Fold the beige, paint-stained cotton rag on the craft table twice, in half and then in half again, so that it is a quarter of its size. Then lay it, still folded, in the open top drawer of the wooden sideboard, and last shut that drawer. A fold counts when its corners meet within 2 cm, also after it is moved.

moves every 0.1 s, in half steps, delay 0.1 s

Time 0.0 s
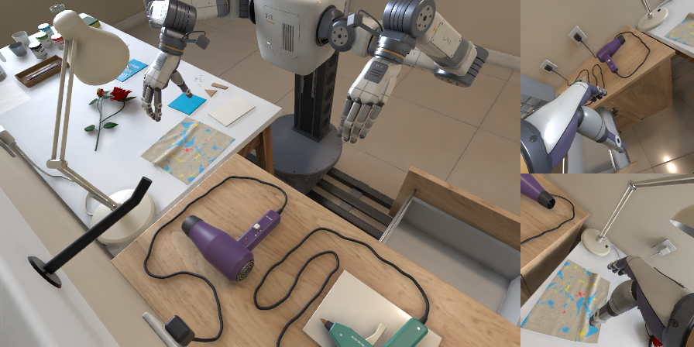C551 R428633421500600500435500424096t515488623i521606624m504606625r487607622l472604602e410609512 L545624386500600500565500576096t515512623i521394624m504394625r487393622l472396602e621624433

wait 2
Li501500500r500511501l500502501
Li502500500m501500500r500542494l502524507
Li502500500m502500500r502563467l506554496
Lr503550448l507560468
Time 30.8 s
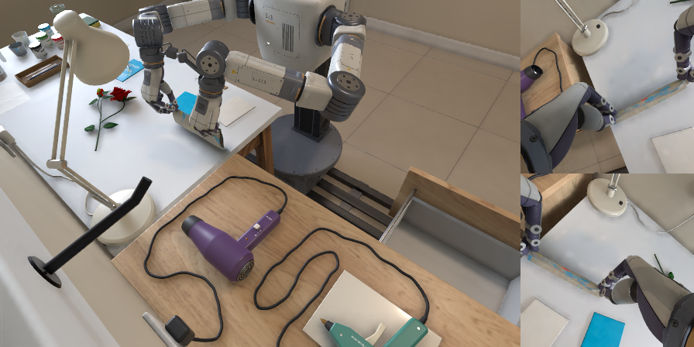C551 R418654441531593520442535426000t514539626i524548625m506552626r490543556l478542551e397623528 L450653415512593535558465574000t516463626i525451625m507451627r490458558l478459553e538625409

R467552462 L469552461m498508496
R471552467 L474554467
R478546474 L480548472r500500499
R482536481 L484536480
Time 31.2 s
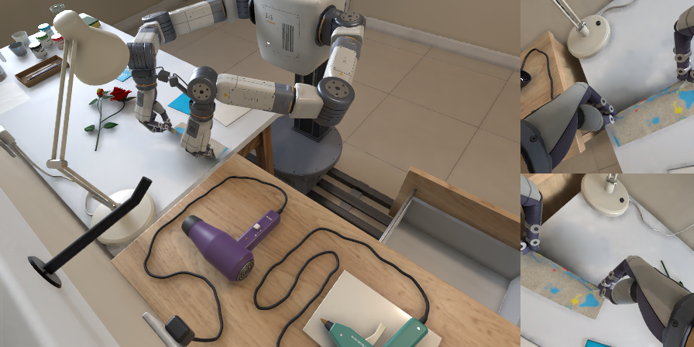C551 R411664433531593520442535426000t514539626i524548625m506552625r490543556l478542551e400628523 L443664406512593535558465574000t516463626i524452625m506451626r490457556l478459551e534630410

R489522488 L490522487
hold
hold
hold
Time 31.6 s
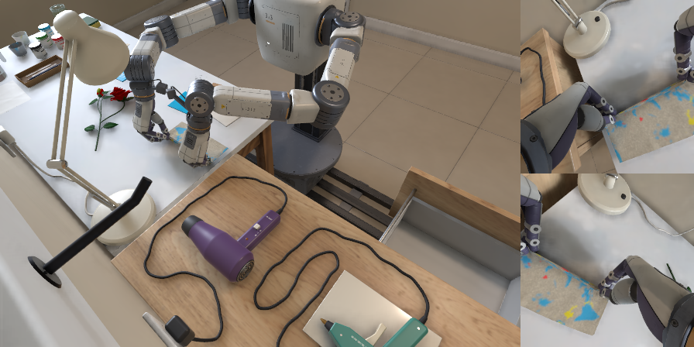C551 R408670430531593519442535426000t514539626i524548625m506552625r490543556l478542551e401630521 L441670403511593534558466574000t516463626i524452625m506452626r490457556l478459551e532633411

Rt501513496i499498499m499495498r500500501l500500501 Lt500485495i498504499m500504497r500500501
R499498501t501501498i500508501m500505499r500500503 L500500500t500497498i500493501m501493499r500500503l501502502
Rt501489499i500518501m500514500r500498508l501498504 L500498500t500509498i501483501m500482499r500502507l500501505
Rt501486499i500519501m500516500r500498505l501498507 Lt499513499i500481501m500481500r500502508l501502507
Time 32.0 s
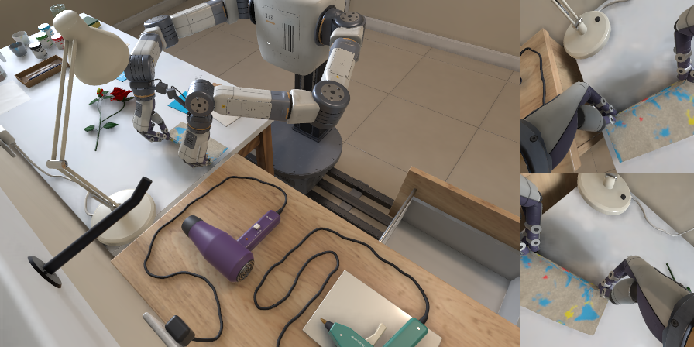C551 R408670430531593519442534426000t514539625i524549625m506553625r490543557l478542551e401630521 L441670404511593534558466574000t516463626i524451625m506450626r490457557l478459552e532633411

Rt500486500i500516500m500513501r500499503 Lt499513500i500484499m500486500
Rt500493500i500508499m500506500r500500502 Li499492499m500494500r500501503l501501504
Rl500500502 Lt500502500
Rr500500502 Lr500500501
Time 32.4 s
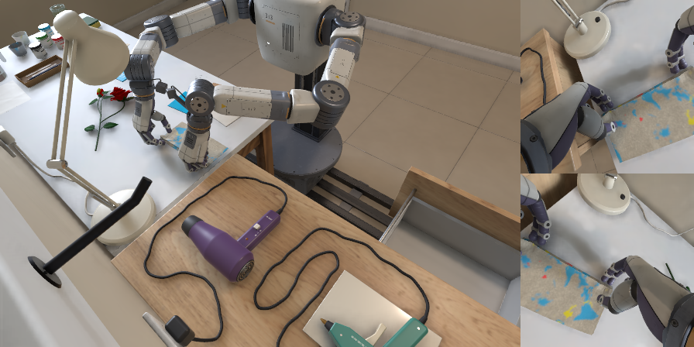C551 R408669430531593519442534426030t515525624i524569626m506570626r490541563l479540558e401630521 L441669404511593534558466574029t515475625i524431626m506431625r490459565l479461559e532632411

Rr500500502
hold
Rr500499501
R500498500
R500496500 L500496500
R500494500 L500494500
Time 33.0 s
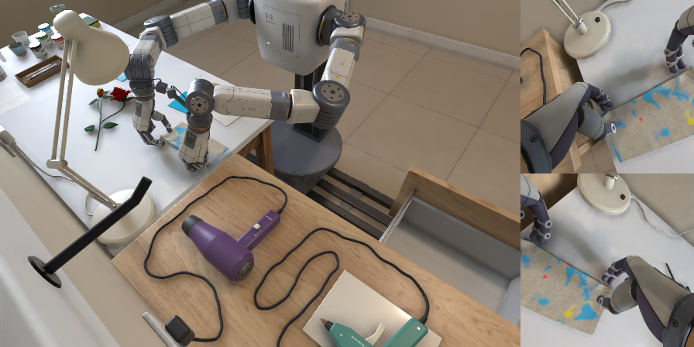C551 R408669430531593519442534426031t515524624i524569625m506570625r490540566l479539559e401630521 L441669404511593534558466574030t515476625i524431626m506430625r490460566l479461560e532632411

R500488500 L500488500
R500480500 L500480500
R501474499 L500472500
R500470500 L500468500
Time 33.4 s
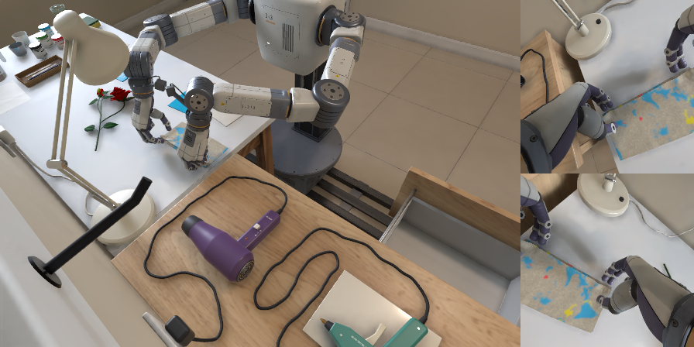C551 R408667430531593519442534426031t515524624i524569625m506570625r490540566l479539559e401628521 L441667404511593534558466574030t515476625i524431626m506430625r490460566l479461560e532631411

R500476500 L500476500
hold
hold
hold
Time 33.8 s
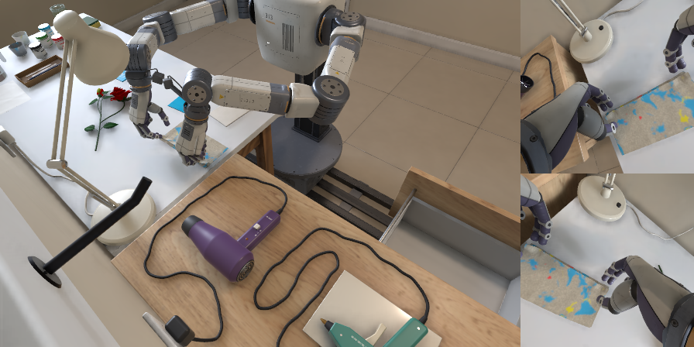C551 R409662430531593519442534426031t515524624i524569625m506570625r490540566l479539559e401626520 L441662404511593534558466574030t515476625i524431626m506430625r490460566l479461560e531629411

hold
R497496520496500498500 L501498501499510501500
R495490541490500498500 L503496506497524506500
R489482570483500499500 L505492511495540510500
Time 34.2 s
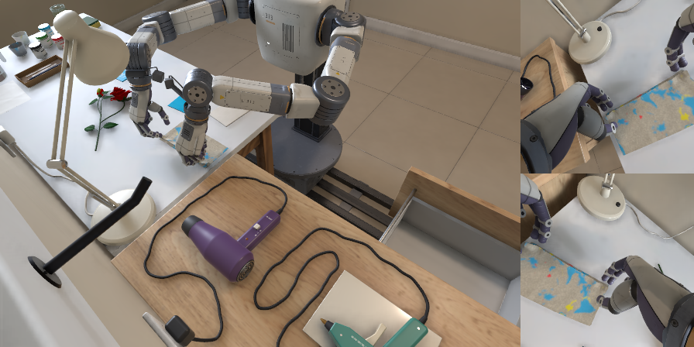C551 R408662432531593517442533426031t515524624i524569625m506570625r490540566l479539559e400626522 L441662404512594533562467571030t515476625i524431626m506430625r490460566l479461560e531629411

R489476593477500499500 L507488516494554514500
R485472607473502498500 L509486516492562515500
R487474606475502496500 L508488517494562514500
R489478599477500496500 L508490514495564515500
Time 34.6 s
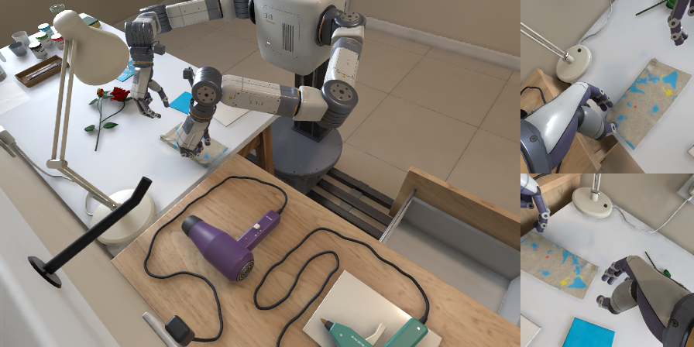C551 R405657451532595501441520421031t515524624i524569625m506570625r490540566l479539559e391629546 L443659407514596523588477542030t515476625i524431626m506430625r490460566l479461560e536632409

R490482586479500498500 L510496513494564517500
R491488566482500498500 L510502513494564517500
R493492548486500497500 L510506513492562515500
R493498539489500497500 L508510512492562515500
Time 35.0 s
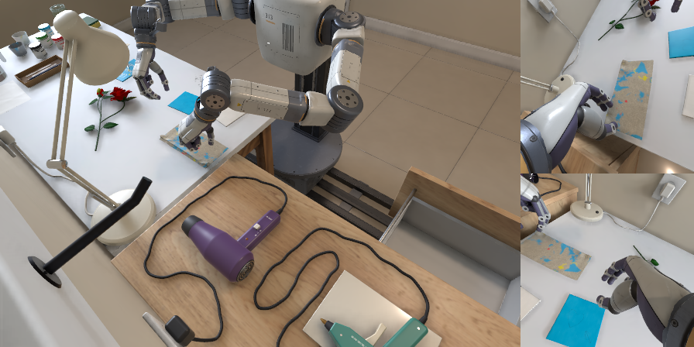C551 R403653467533593486441509419031t515524624i524569625m506570625r490540566l479539559e389632571 L445659409511599512599489498030t515476625i524431626m506430625r490460566l479461560e539636409

R495498538490500498500 L508512512494564514500
R496498537489500500500 L510510513494564514500e497512503
R495498535489500500500 L508508512494560514500
R496498528492500500500 L507508507495548513500
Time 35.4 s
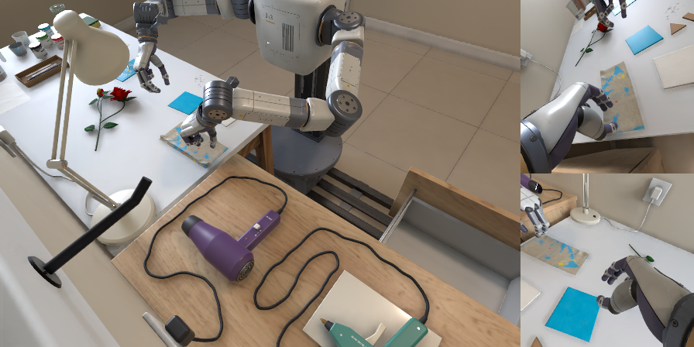C551 R402653475534592478441502419031t515524624i524569625m506570625r490540566l479539559e391633583 L446661412504600503589498454030t515476625i524431626m506430625r490460566l479461560e540639409

R497498520496500498500 L504506504497532508500
L503504503498516504500
R500500503499500499500
R500500500
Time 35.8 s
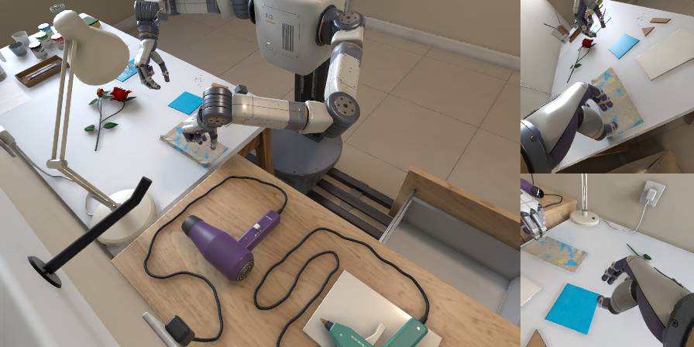C551 R402652478534591476441500419031t515524624i524569625m506570625r490540566l479539559e393633590 L447662412499600501577502437030t515476625i524431626m506430625r490460566l479461560e539641410

hold
L499502499
L499514496
L497530494
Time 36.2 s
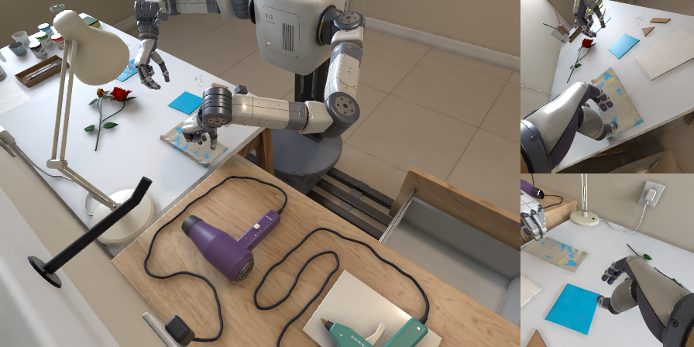C551 R402652479534590475441500419031t515524624i524569625m506570625r490540566l479539559e393633590 L447662412499600501577502437030t515476625i524431626m506430625r490460566l479461560e538641410

L499538493
L497538494
L499530496
L499520499
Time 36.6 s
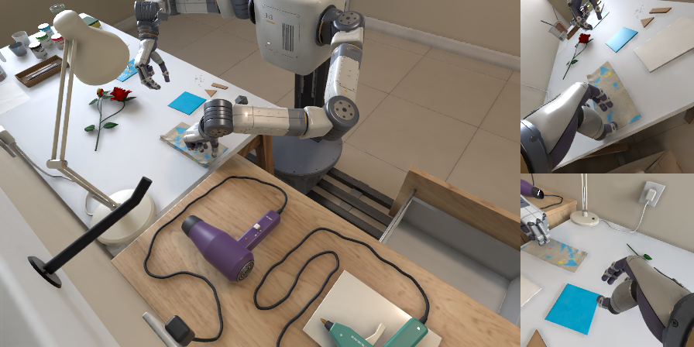C551 R402652478534591475441500419031t515524624i524569625m506570625r490540566l479539559e393633590 L446670411499600501577502437030t515476625i524431626m506430625r490460566l479461560e539645410

hold
hold
hold
L500506500t500495500i500505500m500505500
hold
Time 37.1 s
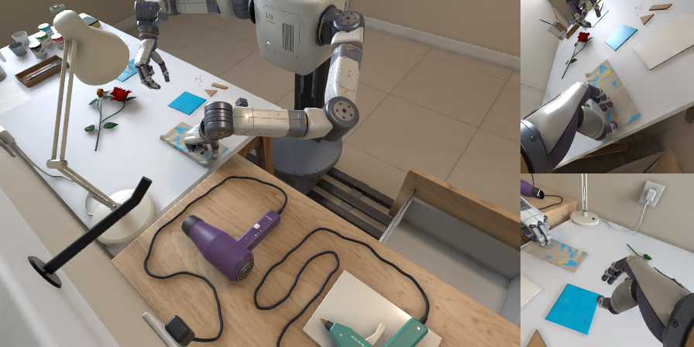C551 R402652479534591475441500419031t515524624i524569625m506570625r490540566l479539559e393633590 L446671411499600501578502437030t515476624i524431626m506431625r490460566l479461560e539646411

Lt500495500i500506500m500505500
Lt500495500i500506500m500505500
Lt500495500i500506500m500505500
Lt500495500i500506500m500505500
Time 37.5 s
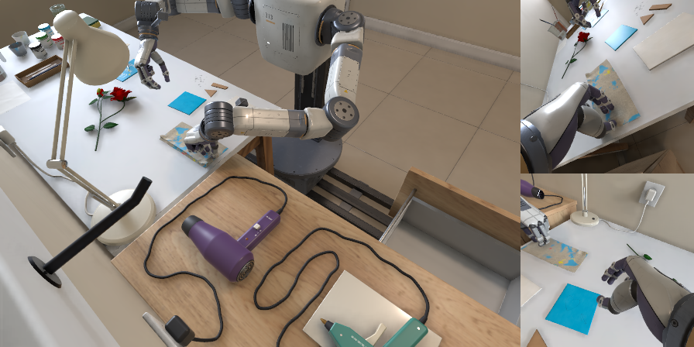C551 R402652479534591475441500419031t515524624i524569625m506570625r490540566l479539559e393633590 L446671411499600501578501437018t515471625i524439626m506438626r490460566l479461560e539646410

Lt500494500i500506500m500506500
Lt501494500i500506500m500506500
Lt501493500i500506500m500506500
Lt501493499i500507499m500506499
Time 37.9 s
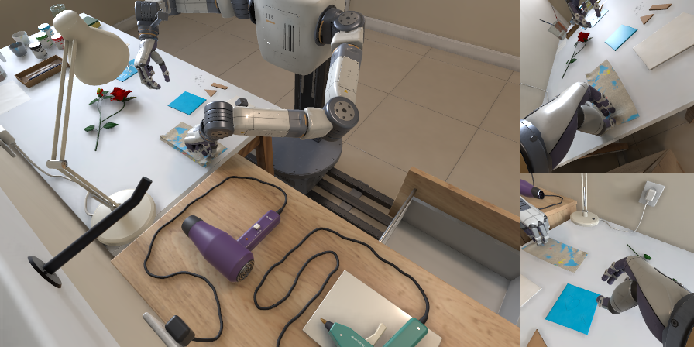C551 R402652479534591475441500419031t515524624i524569625m506570625r490540566l479539559e393633590 L446671411499600501578502437005t515466625i524446626m506445626r490460566l479461560e539646410

Lt500493499i500507498m500506499
Lt500493500m500506500
Lt500497500i499501500m500501500
Lt501492497i498503499m499503498r500500499l500499499
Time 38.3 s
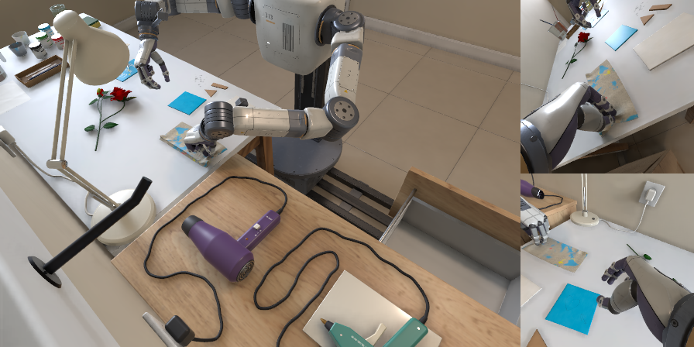C551 R402652479534591475441500419031t515524624i524569625m506570625r490540566l479539559e393633590 L446671411499600501578502437000t515462626i524452625m507450626r490460566l479461560e539646410

Lt501487495i498506498m499506496r500500497l500500497
Lt502486494i498507497m499508496l501500497
Lr500500497l501500497
Lt502488496r500500497l501499497
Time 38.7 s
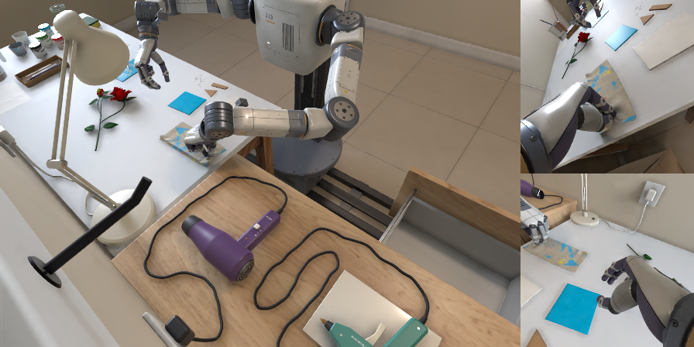C551 R402652479534590475441500419031t515524624i524569625m506570625r490540566l479539559e393633590 L446671411499600501578502437000t514458624i523454624m506450625r490460563l479461557e539646410

Lr500500497
Lr500500497l500500498
Lr500500497l500500498
L500504500l500500498
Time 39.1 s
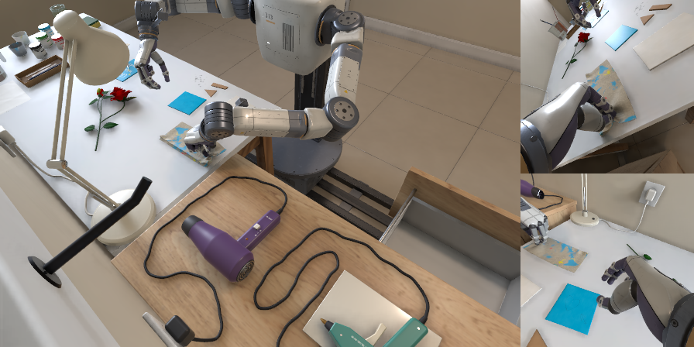C551 R402652479534591475441500419031t515524624i524569625m506570625r490540566l479539559e393633590 L446671411498600501578502437000t514458624i523454624m506450626r490460560l479460554e539646411

L500496500r500499498l500499498
L500484500
L500470500r500499498l500499499
L500462500i498505498r499499499l500499499
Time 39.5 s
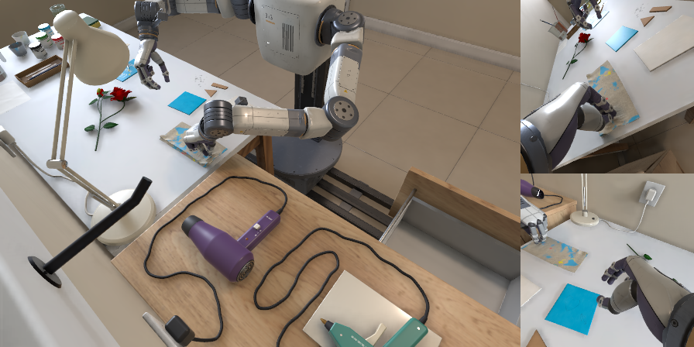C551 R402652478534591475441500419031t515524624i524569625m506570625r490540566l479539559e393633590 L446669411499600501577502437000t514457624i524453624m506451625r490459557l479460552e539645410

L500464500r499499499l500499499
L500472500r499499499
L500484500t501494498i499501499m500502498r500499500
Lr500500501l501500501
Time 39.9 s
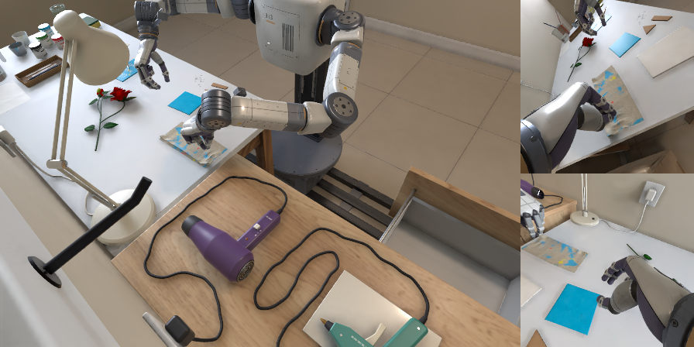C551 R402652478534590475441500419031t515524624i524569625m506570625r490540566l479539559e393633590 L446662411499600501578502437000t514457624i524453625m506451625r490458556l478458551e537642410

Lt501493498m500503498r500500502l501501502
Lt501497499i499500500m500502499r500500501l500500501
Lt501498499m500501499l500500501
L499502501t501505500i501494501m500494500r500500502l501500502
L499504501t501517501i502484502m500483501r500501504l500500503e501496499
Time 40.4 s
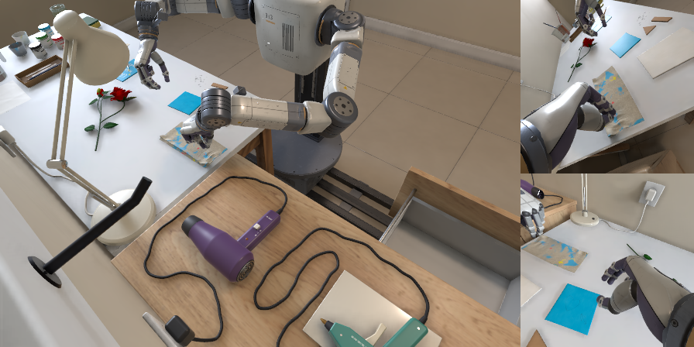C551 R402652478534590475441500419031t515524624i524569625m506570625r490540566l479539559e393633590 L446662411499600501578502437000t515457624i524450625m506449625r490458558l478459553e537641410

L497506503t501525501i502477501m500477501l500501504
L496508501i500480499m500481500
L494508503i499488499r500500502
L496510504t499504499i498495499r500500502l500500502
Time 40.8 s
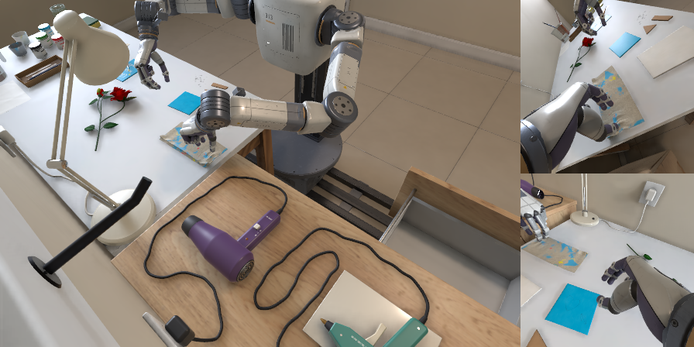C551 R402652478534591475441500419031t515524624i524569625m506570625r490540566l479539559e393633590 L445663411499600501578502437039t516480625i525427626m506426626r490459562l478460557e537641410

L496510504500502500500t499501500i499499500r500500502
L497510503r500500502
L497508503r500500502l501501501
L497508503
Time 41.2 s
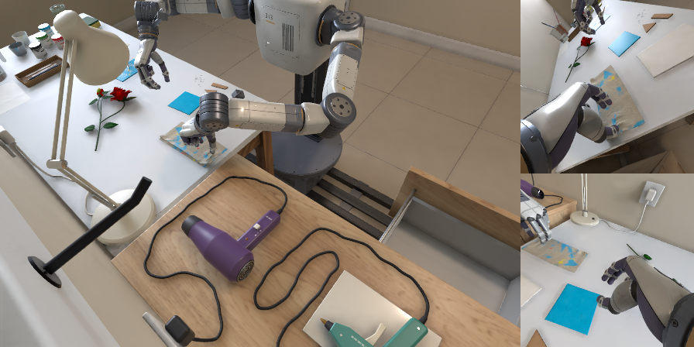C551 R402652478534590475441500419031t515524624i524569625m506570625r490540566l479539559e393633590 L444665412499600501577502436043t515482624i524424626m506424625r490459564l478460558e537642410

L497510503r500501501
L497510503
L499510501
L500512500
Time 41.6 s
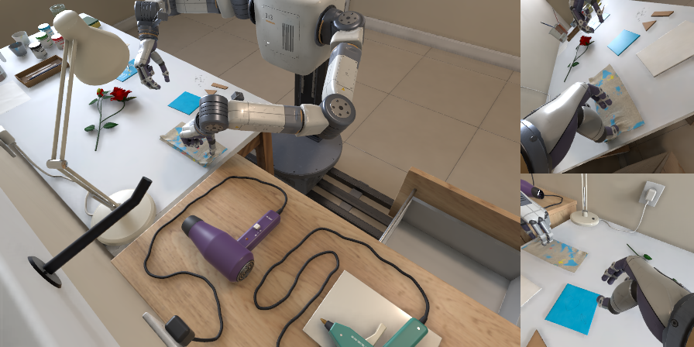C551 R402652478534591475441500419031t515524624i524569625m506570625r490540566l479539559e393633590 L444667413499600501577502436043t515482625i524424626m506424625r490460566l479461559e536643411

L500514500
L500516500
L500514500
L501514499
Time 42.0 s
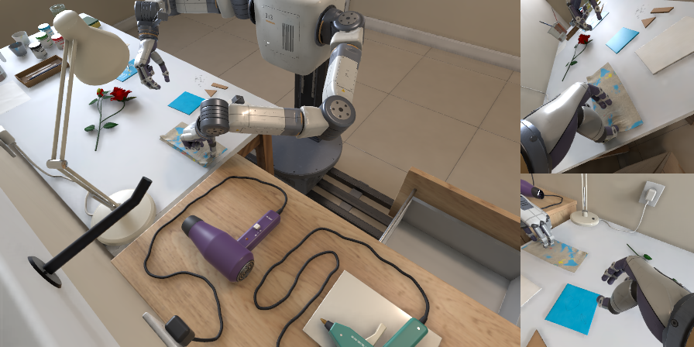C551 R402652478534590475441500419031t515524624i524569625m506570625r490540566l479539559e393633590 L444670413499600501577502436043t515482625i524424626m506424625r490460566l479461559e537645411

L500512500
L500510500
hold
hold
Lt500495500i500506500m500505500
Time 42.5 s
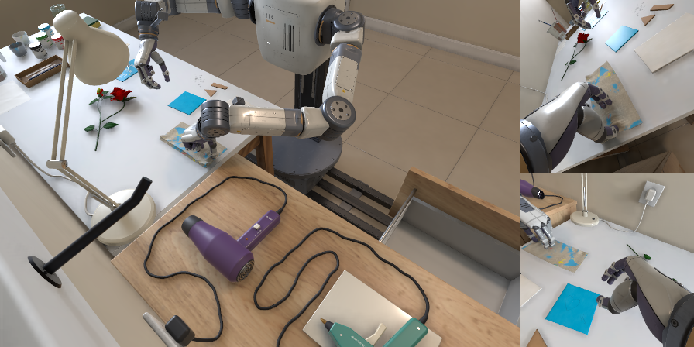C551 R402652479534590475441500419031t515524624i524569625m506570625r490540566l479539559e393633590 L444671413499600501577501436043t515482624i524424626m506424625r490460566l479461559e537645411

hold
Li500506500m500505500
Lt500495500i500506500m500505500
Li500506500m500505500
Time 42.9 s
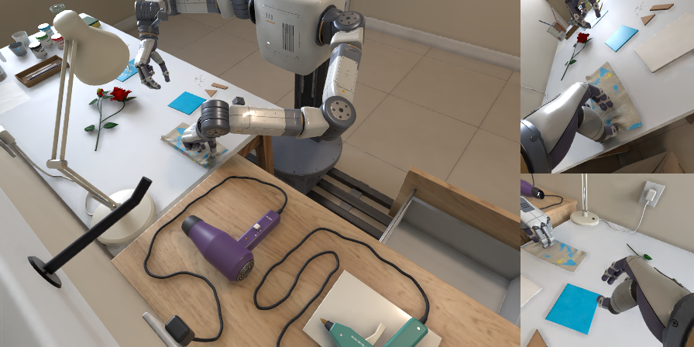C551 R402652479534591475441500419031t515524624i524569625m506570625r490540566l479539559e393633590 L444671413499600501577501436035t515480625i524430626m506429625r490460566l479461559e537645411

Lt501495500i500506500m500505500
Lt501494500i500507500m500505500
Lt501494500i500507500m500505500
Lt500493500i500507500m500505500
